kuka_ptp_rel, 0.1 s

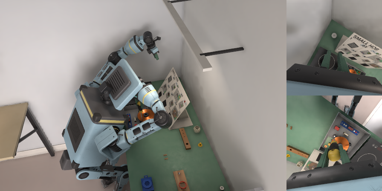R joints 145 19 -73 113 118 -102 -106, 354 -39 238, 1 0 -100, -44 90 0, 31. L joints 152 25 -84 49 91 -105 25, 663 270 353, 29 -1 -96, 0 -100 1, 22. Torso joints 307. Base. Camera -68 -1159 1454, 28 67 -68, 89 -44 -8

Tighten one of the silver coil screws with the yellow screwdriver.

R: PTP_REL {A1 -0.60, A2 0.11, A3 -0.28, A4 0.85, A5 -0.58, A6 0.47, A7 0.43}
R: GRIP(21.6)
